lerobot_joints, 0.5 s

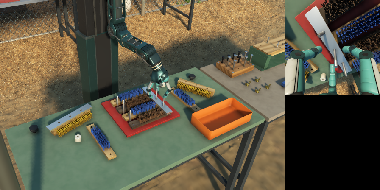R joints 2 -6 99 17 -56 152, 407 15 75, 0 0 -100, -94 -35 0, 64, tips 0 -40 152, 35 20 152, -35 20 153. Torso joints 835. Base. Camera 1287 -924 1044, -58 54 -61, 66 75 4
{"j1.pos": 2.3, "j2.pos": -6.3, "j3.pos": 99.5, "j4.pos": 17.3, "j5.pos": -56.5, "j6.pos": 152.5, "grip.pos": 43, "thumb_x.pos": 0.0, "thumb_y.pos": -40.5, "thumb_z.pos": 152.4, "index_x.pos": 34.9, "index_y.pos": 20.1, "index_z.pos": 152.5, "middle_x.pos": -34.9, "middle_y.pos": 20.1, "middle_z.pos": 152.5, "t1.pos": 834.5, "forward.pos": 0.0, "left.pos": 0.0, "turn_left.pos": 0.0}

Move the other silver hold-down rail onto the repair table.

{"j1.pos": 2.2, "j2.pos": -5.6, "j3.pos": 91.6, "j4.pos": 18.6, "j5.pos": -49.5, "j6.pos": 150.4, "grip.pos": 35, "thumb_x.pos": 0.0, "thumb_y.pos": -35.0, "thumb_z.pos": 152.4, "index_x.pos": 30.4, "index_y.pos": 17.7, "index_z.pos": 152.5, "middle_x.pos": -29.9, "middle_y.pos": 17.6, "middle_z.pos": 152.5, "t1.pos": 834.5, "forward.pos": 0.0, "left.pos": 0.0, "turn_left.pos": 0.0}
